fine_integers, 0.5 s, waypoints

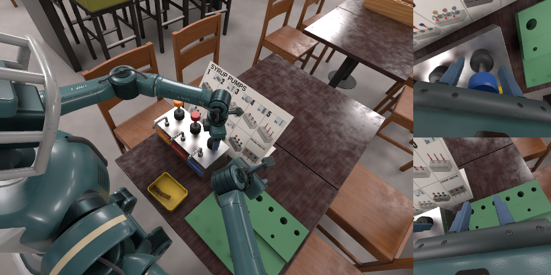R 469 -321 241, 69 -13 -71, -18 -98 0, 44. L 517 -102 152, 0 0 -100, -60 -80 0, 66. Base. Camera 122 -376 850, 45 35 -82, 69 -72 7
46880,-32054,24139,28292,-2497,11683,4413,51705,-10173,15184,29803,-9905,-1,6554,0,0,0

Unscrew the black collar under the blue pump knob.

46872,-32049,24138,28291,-2495,11684,4413,51725,-10124,14039,29800,-9906,12,3354,10,3,0
